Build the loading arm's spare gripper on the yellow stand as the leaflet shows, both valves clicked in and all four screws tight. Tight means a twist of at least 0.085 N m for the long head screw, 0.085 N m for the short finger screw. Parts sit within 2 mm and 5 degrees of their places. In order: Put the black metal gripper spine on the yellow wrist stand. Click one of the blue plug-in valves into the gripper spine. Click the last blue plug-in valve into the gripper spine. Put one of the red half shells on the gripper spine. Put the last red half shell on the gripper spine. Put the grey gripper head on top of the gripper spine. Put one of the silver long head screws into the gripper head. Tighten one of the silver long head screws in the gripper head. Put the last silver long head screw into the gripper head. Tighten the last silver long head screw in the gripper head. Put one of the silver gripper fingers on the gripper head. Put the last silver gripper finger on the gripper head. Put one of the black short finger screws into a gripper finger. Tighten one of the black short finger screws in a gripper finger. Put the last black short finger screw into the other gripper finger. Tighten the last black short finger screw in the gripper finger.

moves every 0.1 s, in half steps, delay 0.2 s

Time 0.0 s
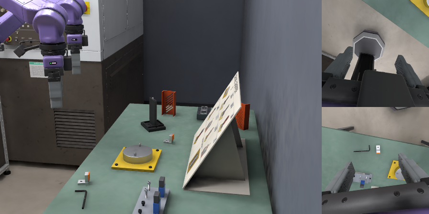C518 R430582512500600500479500598094e358500546 L424580600500600500521500402094e371525665

hold
R500496500 L500496500
R500484500e500486500 L500484500e500486500
R500468500e500468500 L500468500e500468500
R500452500e500452500 L499452499e500452500
R499440501e497446500 L497440500e499444499
R499436501e496446499 L497436500e497442497
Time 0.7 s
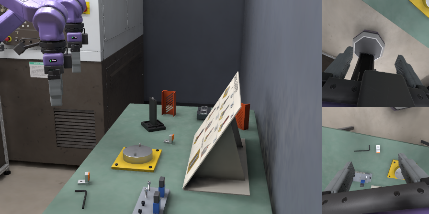C518 R430580512500600500479500598094e358498546 L425578600500600500521500402094e371522665

R500440500e497448500 L500440500e499446499
R500446500e500448500 L500446500e500448500
R500448500e500448500 L500448500e500448500
R500450500e500448500 L500450500e500448500
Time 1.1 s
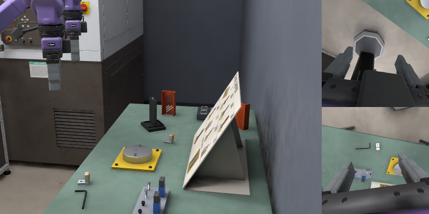C518 R430569512500600500479500598094e357489546 L424567600500600500521500402094e371513665

R500450500e500448500 L500450500e500450500
R499450499e500448500 L500450500e500450500
R500450500e500448500 L500450500e500450500
R500454500e503450500 L500454500e501450501
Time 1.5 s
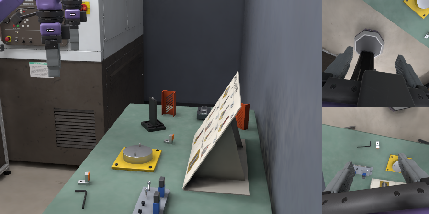C518 R430560512500600500479500598094e357480546 L424558600500600500521500402094e371504665

R500466500e504454501 L500466500e503458503
R500480500e504470501
hold
hold
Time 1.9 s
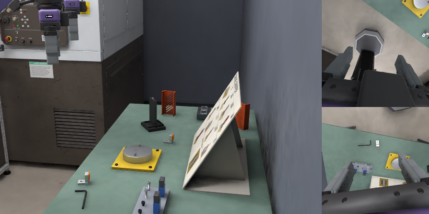C518 R430552512500600500479500598094e357471546 L424550600500600500521500402094e371495665

R500500500
L500496500
hold
hold
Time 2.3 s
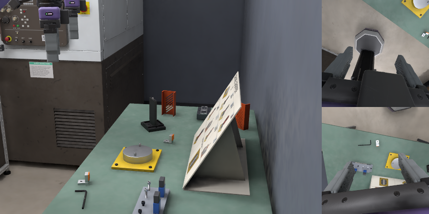C518 R430551512500600500479500598094e358469546 L425550600500600500521500402094e372494665

B506500493
B518500482
B531499468
R510504498 B542498457
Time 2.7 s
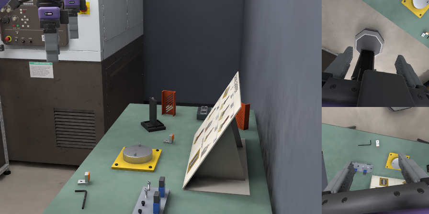C518 R429551511500600500480500598094e358469546 L425549600501600500520500402094e373494665

L514506496 B552498447
B560497441
B564496434
R500500497 B566496431
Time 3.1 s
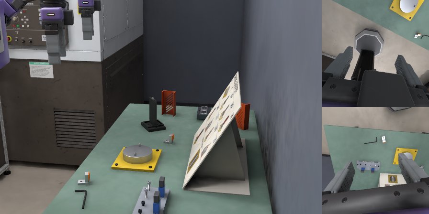C518 R436551500500600500491500600094e369469543 L442549589501600500509500400094e398494660

B566496434
B563496437
B557497443
B548498452
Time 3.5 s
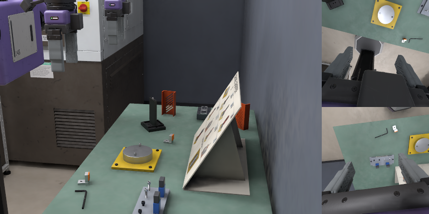C518 R445551481500600500511500599094e387469536 L468550566500600500489500401094e438494645

B538498462
B526499473
B513499488
R495496506 L493496507
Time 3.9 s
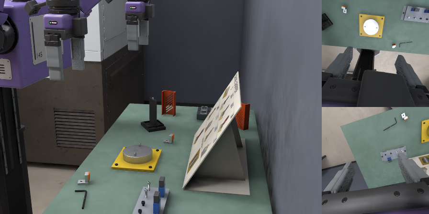C518 R450552465500600500525500597094e400469528 L485550546500600500474500403094e466494628

R496496507
hold
hold
L504502496
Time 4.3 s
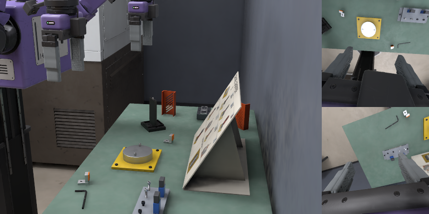C518 R450551463500600500527500596094e402469527 L486549544500600500472500404094e470494626

hold
hold
hold
hold
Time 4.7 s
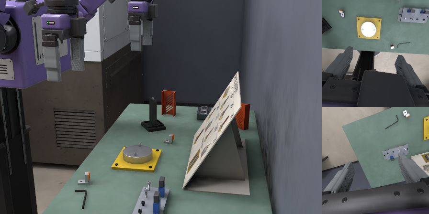C518 R450551463500600500527500596094e402469527 L487550543500600500472500404094e470494626

hold
hold
L503510524500496500460 B500500500
L504518555500492500460
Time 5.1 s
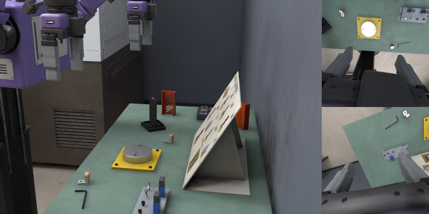C518 R449551463500600500527500596094e402469527 L486549544500600500472500404094e470494626

L506532592500478500460
L507542614500462500482
L507552623500444500500
L507554623501430501500
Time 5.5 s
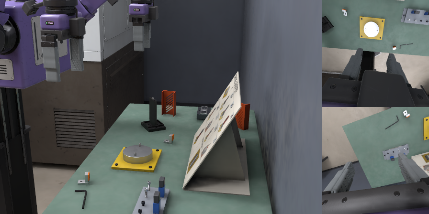C518 R449551462500600500527500596094e402469527 L487552551501600500477500403045e472494634

L507554614501420501500
L505550605501414501500
L506548597501414501500
L505546593501414501500
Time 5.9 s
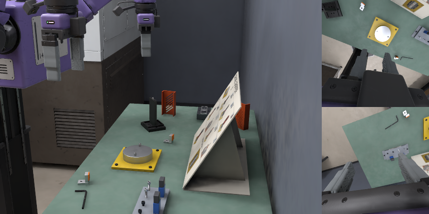C518 R450551463500600500527500596094e402469527 L489561572501600500515500401036e472498654

L507544590501414501500
L504544588501414501500
L506546586501414501500
L504548585501414501500
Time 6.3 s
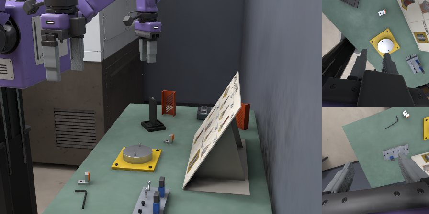C518 R449551463500600500527500596094e402469527 L490570589500600500562500422036e469503669

L506550586501414499500
L506552589501416499500
L506558595503416500500
L506566597501416501500
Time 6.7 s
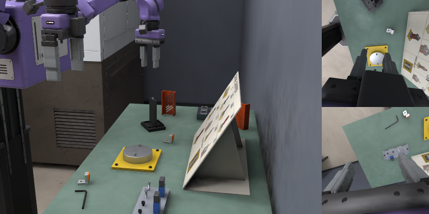C518 R449551463500600500527500596094e402469527 L491578604500600500593500464036e464510682

L506576600501422501500
L506586597500430500500
L504590585501448499500
L503588565503464500500
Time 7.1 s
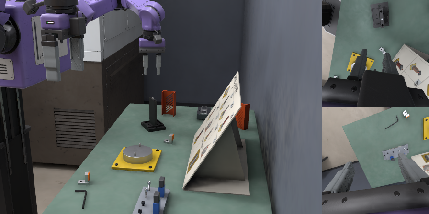C518 R449551463500600500527500596094e402469527 L492589620500600499599500513036e455521695

L502576540503482500500
L504562520
L502538507
hold
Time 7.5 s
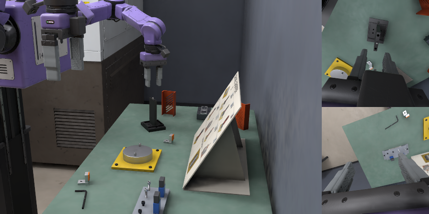C518 R449551463500600500527500596094e402469527 L493604633500600500592501538036e448532701

hold
hold
L499518501
L497540503500498500500
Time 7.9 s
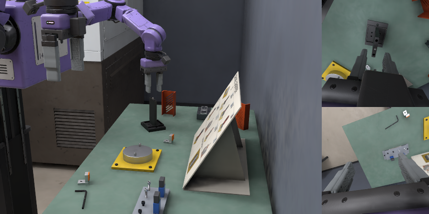C518 R450551463500600500527500596094e402469527 L493609634500600500592500539036e448533701

L496558504
L496562504
L497556503
L499544501
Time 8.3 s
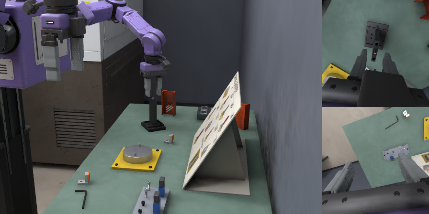C518 R449551463500600500527500596094e402469527 L493614634500600500592500539036e449533701

L500524500
hold
hold
L500500500
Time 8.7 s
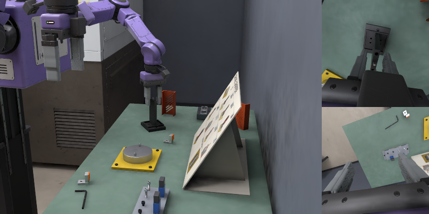C518 R450551463500600500527500596094e402469527 L492623635500600500592500540036e452533699

hold
L500500500500500500464
hold
hold
hold
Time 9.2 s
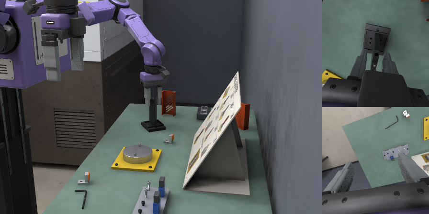C518 R449551463500600500527500596094e402469527 L492623634500600500592500540021e452533699

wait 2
L500474500
L500446494
L497418473499504499500
L493406445499508499500
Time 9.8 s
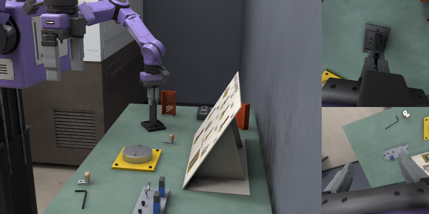C518 R450551463500600500527500596094e402469527 L492622635500600500592500540010e452533699

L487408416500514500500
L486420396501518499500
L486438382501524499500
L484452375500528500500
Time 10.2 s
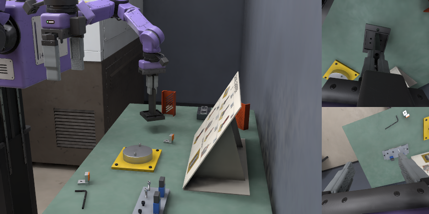C518 R449551463500600500527500596094e402469527 L491608627500600500593500536010e453528698

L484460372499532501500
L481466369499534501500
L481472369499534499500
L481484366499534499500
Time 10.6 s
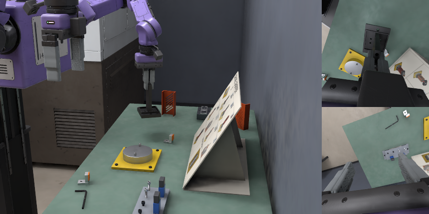C518 R450551463500600500527500596094e402469527 L489599606499600501598500521010e467516682

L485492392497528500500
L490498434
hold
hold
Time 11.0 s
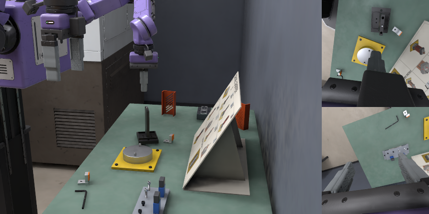C518 R449551463500600500527500596094e402469527 L485595584500600501600500501000e477511662

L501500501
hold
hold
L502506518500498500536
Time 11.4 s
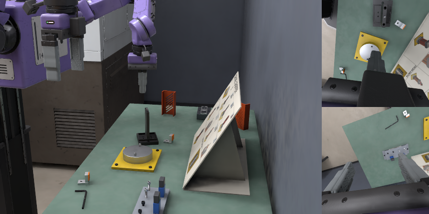C518 R449551463500600500527500596094e402469527 L485595581500600500600500498000e478511660

L506514544500494500500
L510528569500486500500
L514538583500478500500
L512548579500476500500
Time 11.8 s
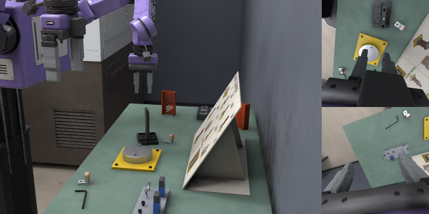C518 R449551462500600500527500596094e402469527 L486596583500600500600500499036e477512662

L509552562501480499500
L505550537
L504542517
L500528506500498500500
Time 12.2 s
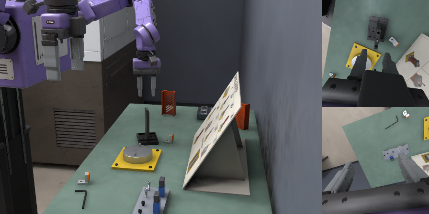C518 R449551463500600500527500596094e402469527 L488603597500600499599500512036e473516673

hold
hold
hold
hold
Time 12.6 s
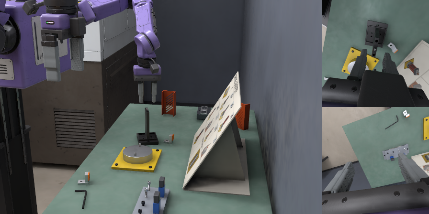C518 R450551463500600500527500596094e402469527 L488609599500600500599500514036e474518674

L501518501
L500540503
L499558504
L499562501
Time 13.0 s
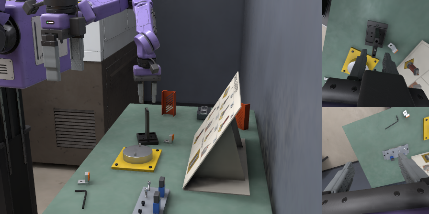C518 R449551463500600500527500596094e402469527 L488610599500600500599500515036e474519674

L499554501501500499500
L499544501
L500526500
hold
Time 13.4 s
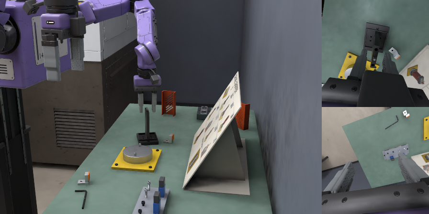C518 R450551463500600500527500596094e402469527 L488620600500600500599500514036e476523671

hold
hold
L500500500500500500464
hold
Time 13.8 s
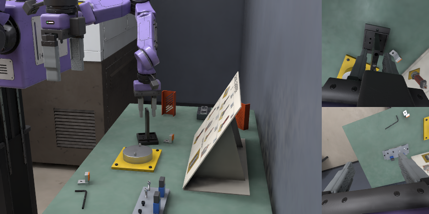C518 R449551463500600500527500596094e402469527 L488623600500600501599500515036e477524670

hold
hold
hold
hold
L500476500
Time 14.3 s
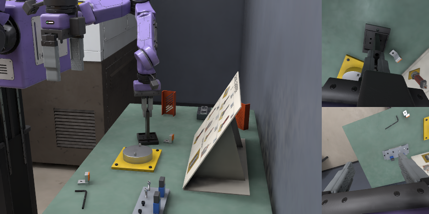C518 R449551463500600500527500596094e402469527 L488623600500600501599500515010e477524670

L500450494
L496424472500504500500
L490414445500508500500
L487420416500516500500
L485430397500522500500
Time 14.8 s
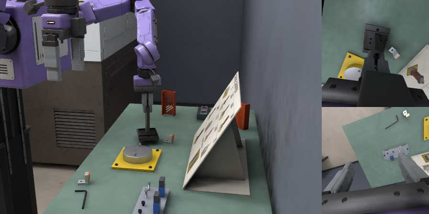C518 R450551463500600500527500596094e402469527 L488617598500600501599500514010e476521671

L485446386500528500500
L483458382500530500500
L483470382499530499500
L483482385497526500500
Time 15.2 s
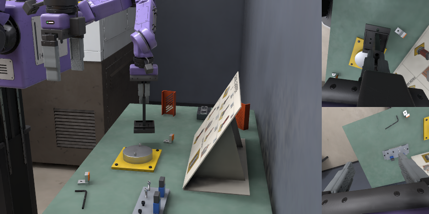C518 R450551463500600500527500596094e402469527 L485604582500600501600500502010e480515658

L485502397497518500500
L488522418499512499500
L493536451
L498540479
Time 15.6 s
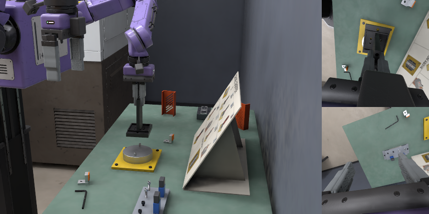C518 R449551463500600500527500596094e402469527 L483601562500600501599501487010e483514640

L500528497
L500514503
hold
hold
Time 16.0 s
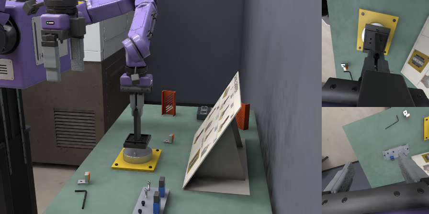C518 R450551463500600500527500596094e402469527 L482608556500600501599500484010e484518632

hold
L499506499
L499512499
L499514501
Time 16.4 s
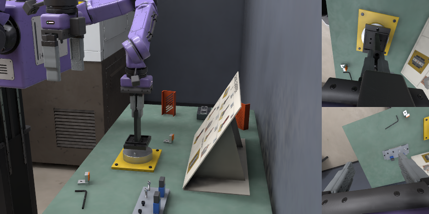C518 R450551463500600500527500596094e402469527 L482608556500600501599500484010e484518632

L499512501
L499510501
L500512500
L500512500
